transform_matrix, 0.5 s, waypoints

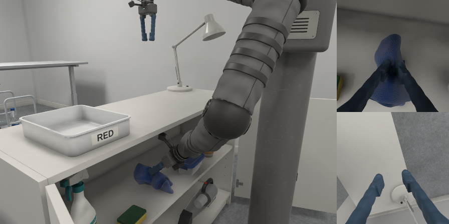R 654 -269 1096, 0 0 -100, 93 -37 0, 40. L 457 95 548, 71 -20 -67, -28 -96 0, 9. Camera 84 878 1035, 36 -90 -26, -93 -37 0
right matrix: 0.372 0.928 -0.002 0.654 0.928 -0.372 0.001 -0.269 0.000 -0.002 -1.000 1.096; gripper: 0.040
left matrix: 0.644 -0.277 0.713 0.457 -0.188 -0.961 -0.203 0.095 0.742 -0.003 -0.671 0.548; gripper: 0.009

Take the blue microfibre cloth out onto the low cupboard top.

left matrix: 0.513 -0.390 0.765 0.413 -0.220 -0.921 -0.322 0.021 0.829 -0.003 -0.559 0.603; gripper: 0.004
